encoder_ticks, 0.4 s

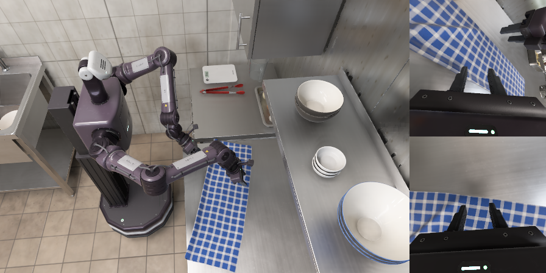R joints 108 42 -113 76 -61 -1 -51, 681 -290 943, 44 -2 -90, -6 -100 -1, 44. L joints 117 -1 -122 108 -34 -37 30, 505 -155 944, 69 -45 -56, 0 -78 63, 40. Torso joints 669. Camera 463 -913 2172, 3 59 -81, 100 -8 -2
3273,2525,757,2915,1358,2042,1469,44,3384,2031,657,3275,1656,1629,2388,40,669

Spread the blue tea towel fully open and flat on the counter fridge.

3265,2528,751,2875,1326,2056,1501,44,3300,1891,716,3129,1533,1581,2199,40,669
